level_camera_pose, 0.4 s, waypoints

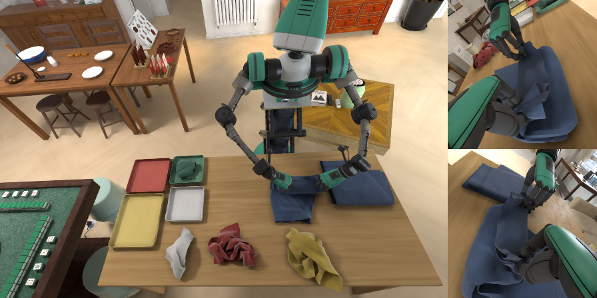R 215 1022 540, 11 99 11, 95 -7 -30, 1, tips 14 39 124, 22 52 126, 3 58 126, -12 47 122, -28 49 109. L 398 1023 537, -11 99 11, 96 7 28, 2, tips 14 -40 123, 16 -58 125, 4 -55 125, -13 -51 122, -27 -51 109. Base. Camera 1108, -7 79 61, 100 9 0
R554756385511599511595493470001t500500500i500500500m500500500r500500500l500500500 L599756384489599511596507528002t500500500i500500500m500500500r500500500l500500500 B500500500

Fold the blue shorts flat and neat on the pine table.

R554748396509599507595493470000t506534483i496477489m501490495 L599748395490599508596507528000t505469483i503520491m501509496r500502499
